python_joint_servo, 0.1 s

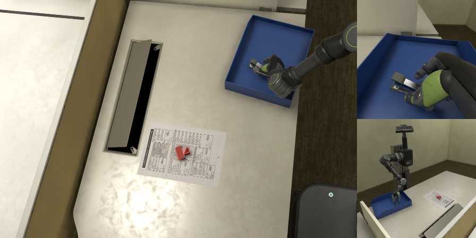R joints 123 65 15 103 44 69 6, 450 -458 41, 56 -23 -80, -43 -90 -3, 21, tips 16 25 114, 17 75 113, 7 50 71, -12 46 64, -26 44 58. Torso joints 739. Camera 468 384 1492, 17 -37 -91, -98 -18 -10
arm.servo_j([2.150, 1.135, 0.257, 1.792, 0.759, 1.197, 0.103])
arm.gripper.move(0.021)
arm.move_thumb(0.016, 0.025, 0.114)
arm.move_index(0.017, 0.075, 0.113)
arm.move_middle(0.007, 0.050, 0.071)
arm.move_ring(-0.012, 0.046, 0.064)
arm.move_little(-0.026, 0.044, 0.058)
torso.move(0.739)

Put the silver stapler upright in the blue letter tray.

arm.servo_j([2.376, 1.250, 0.171, 1.888, 0.740, 1.289, -0.016])
arm.gripper.move(0.022)
